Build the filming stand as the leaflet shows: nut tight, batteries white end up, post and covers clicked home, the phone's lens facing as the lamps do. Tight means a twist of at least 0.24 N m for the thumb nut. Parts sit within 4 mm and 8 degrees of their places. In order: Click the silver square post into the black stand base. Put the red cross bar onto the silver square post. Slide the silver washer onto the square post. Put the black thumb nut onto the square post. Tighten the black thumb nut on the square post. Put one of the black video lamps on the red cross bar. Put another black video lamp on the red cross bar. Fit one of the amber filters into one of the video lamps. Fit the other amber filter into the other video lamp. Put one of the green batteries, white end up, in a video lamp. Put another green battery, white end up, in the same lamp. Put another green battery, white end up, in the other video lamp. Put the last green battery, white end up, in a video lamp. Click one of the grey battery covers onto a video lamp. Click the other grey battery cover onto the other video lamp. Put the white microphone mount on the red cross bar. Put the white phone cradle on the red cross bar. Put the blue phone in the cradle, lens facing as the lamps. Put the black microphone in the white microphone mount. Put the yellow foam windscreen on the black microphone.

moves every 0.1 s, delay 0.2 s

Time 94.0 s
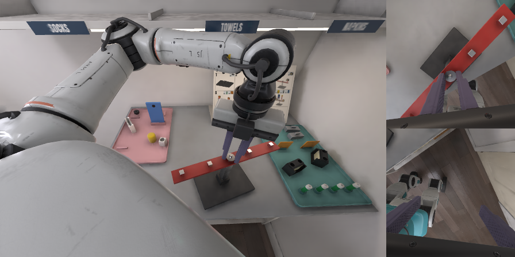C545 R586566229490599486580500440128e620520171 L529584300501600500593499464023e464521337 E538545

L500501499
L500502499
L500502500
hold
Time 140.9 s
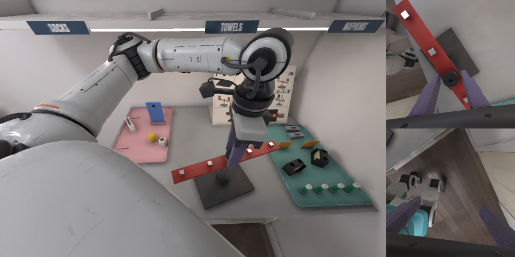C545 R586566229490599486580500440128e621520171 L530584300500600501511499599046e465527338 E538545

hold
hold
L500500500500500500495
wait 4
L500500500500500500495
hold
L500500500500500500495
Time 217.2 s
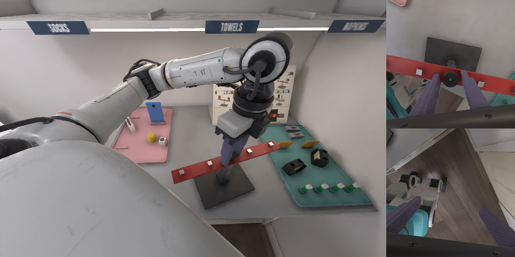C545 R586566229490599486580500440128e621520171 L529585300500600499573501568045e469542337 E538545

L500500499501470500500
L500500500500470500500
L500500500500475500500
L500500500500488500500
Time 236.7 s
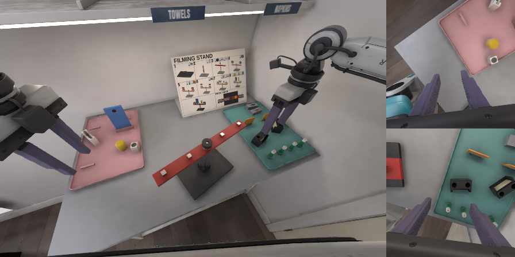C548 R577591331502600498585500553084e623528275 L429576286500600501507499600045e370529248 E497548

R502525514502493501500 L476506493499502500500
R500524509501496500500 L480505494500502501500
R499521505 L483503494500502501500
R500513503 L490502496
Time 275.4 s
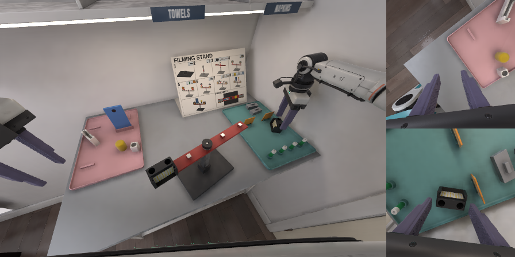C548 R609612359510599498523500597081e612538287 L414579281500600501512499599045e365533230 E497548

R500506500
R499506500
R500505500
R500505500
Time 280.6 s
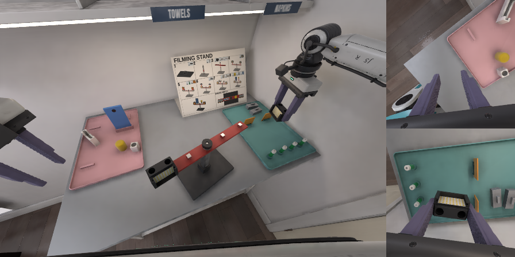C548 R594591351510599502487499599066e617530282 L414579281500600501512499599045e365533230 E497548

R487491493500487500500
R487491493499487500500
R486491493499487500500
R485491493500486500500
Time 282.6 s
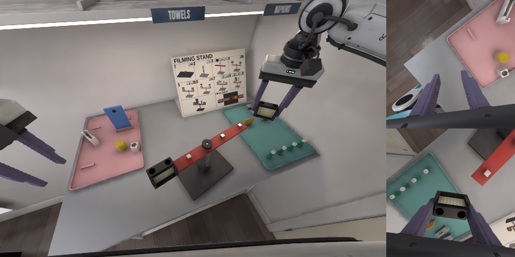C548 R567575337503600509408499539066e618525281 L414580281500600501512499599045e365533230 E497548

R499500500500499500500
R495498498500494500500
R490496495500488500500e498495500
R488496494500485500500
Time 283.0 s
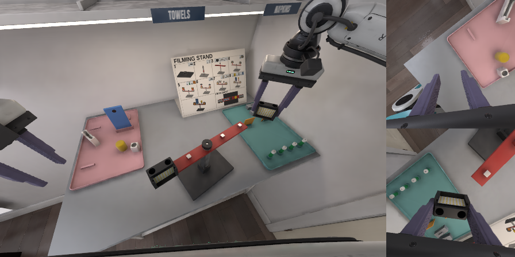C548 R566575337503600509407499537066e617525281 L414580281500600501513499599045e365533229 E497548

R488497494500485500500
R488498495500485500500
R488499495500485500500
R489500495500486500500
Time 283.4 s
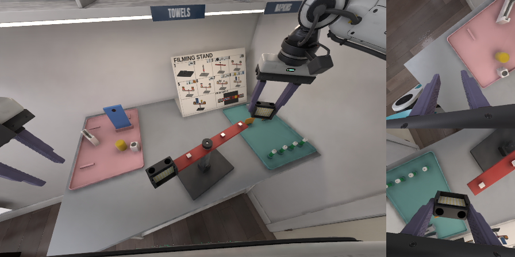C548 R561573335501599510401499516066e617523281 L414578281500600501512499599045e365533230 E497548

R490501495500486500500
R491501495500486500500
R492500495500487500500
R491500495500487501500
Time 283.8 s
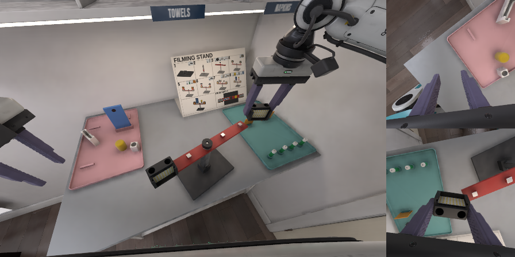C548 R556573333499599510400500493066e616523282 L414579281500600501512499599045e365533230 E497548

R491500495500487501500
R492500496500488500500
R492500497500488500500
R491501497500488500500
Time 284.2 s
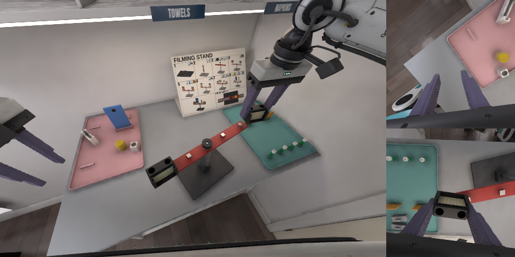C548 R552573331496599510404499474066e615524283 L414579281500600501513499599045e365533230 E497548

R491501497500489500500
R492500496500489500500
R492500496500490500500
R492501496500490500500
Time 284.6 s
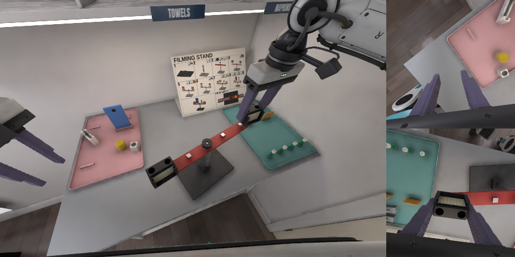C548 R549573329495599509410499457066e614524284 L414579281500600501512499599045e365533230 E497548

R492502496500491500500
R491505496500493500500e497498502
R491507496500496500500
R494504498500498500500
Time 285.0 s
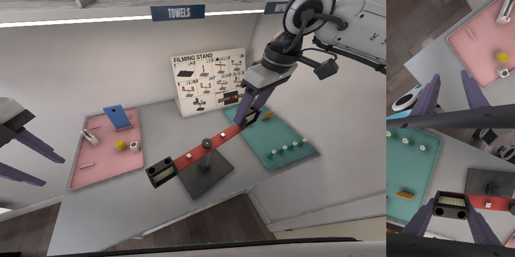C548 R545574328494599508417499444066e613524285 L414579281500600501512499599045e365533230 E497548

hold
R500500500
hold
hold
hold
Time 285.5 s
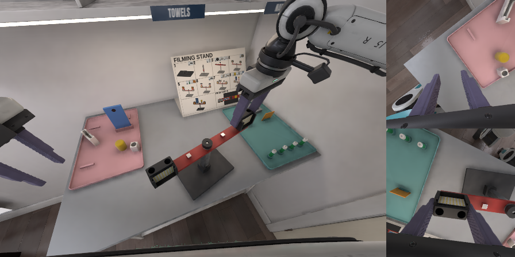C548 R543576327493599508419499442066e612524286 L414578281500600501512499599045e365533230 E497548

hold
R500501500
R500502500
R500504500
R501504501
R501504501
R500504500
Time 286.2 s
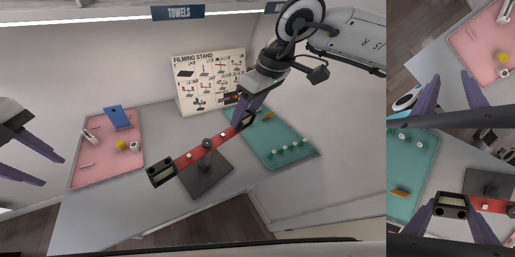C548 R543577327493599508419499442066e612524286 L414578281500600501512499599045e365533230 E497548

R500503499
R500503499
R500503500
R501503500
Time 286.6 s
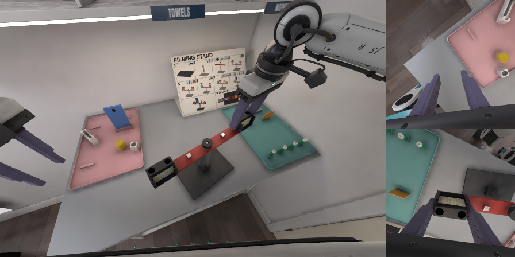C548 R543578327493599508419499442066e612525286 L414578281500600501512499599045e365533230 E497548

R500503500
R500503499
R499503499
R499504499
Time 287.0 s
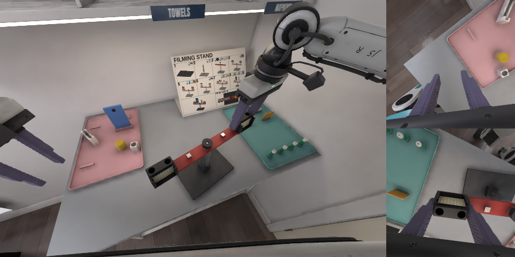C548 R543580327493599508419499442066e612526286 L414578281500600501512499599045e365533230 E497548

R499505499
R500500500
hold
hold
hold
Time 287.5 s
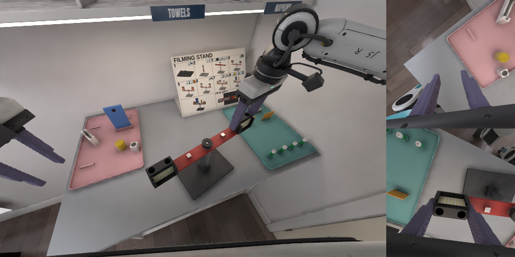C548 R543580327493599508419499442066e612526286 L414579281500600501512499599045e365533230 E497548

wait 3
R500501499
hold
R500502499
hold
R500503499
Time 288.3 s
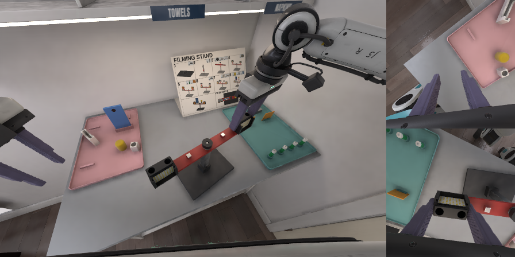C548 R543580327493599508419499442066e613526286 L414578281500600501513499599045e365533230 E497548

hold
R500504500
hold
R500505500
hold
R500506500
R500507500
R500500500500500500500
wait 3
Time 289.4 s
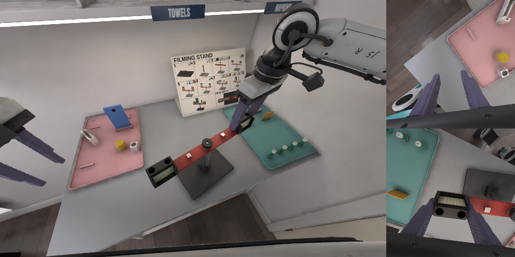C548 R543580327493599508419499442066e613526286 L414579281500600501512499599045e365533230 E497548

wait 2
R500500499
hold
R500500499
hold
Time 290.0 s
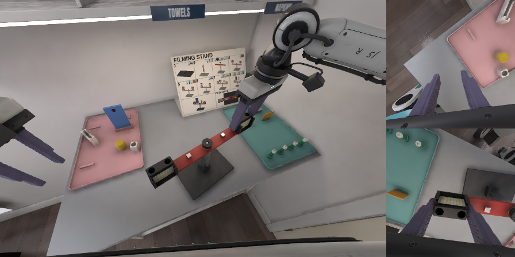C548 R543580327493599508419499442066e613526286 L414578281500600501512499599045e365533230 E497548

R500499499
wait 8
R500499498499500500515
hold
hold
hold
hold
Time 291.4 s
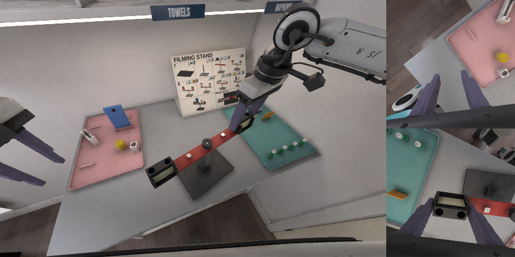C548 R543580326493599508419499442080e613526286 L414578281500600501512499599045e365533230 E497548

R500500501
hold
hold
R501488500
R501477500
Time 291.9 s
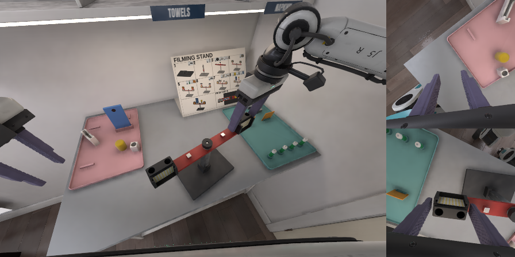C548 R543580327493599508419499442081e613526286 L414578281500600501512499599045e365533230 E497548

R500474500
R500477501
R500485501500503499500
R500494501500507499489
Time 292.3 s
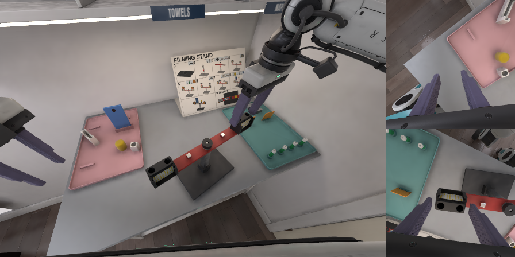C548 R543572327493599508419499442081e612523286 L414578281500600501512499599045e365533230 E497548

R501499502500509500500
R503500503499511500482
R505501505499512500500
R505501506499512500492
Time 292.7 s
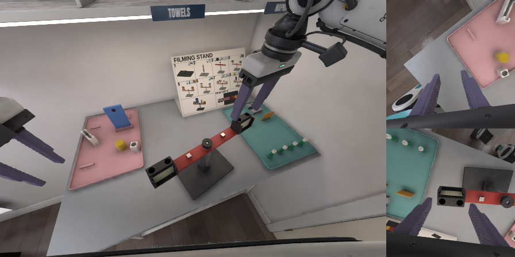C548 R543568327494599508414499449077e611521286 L414578281500600501512499599045e365533230 E497548

R507502507499513500500
R508502508500514499492
R510502509500514499500
R511502510499513500492
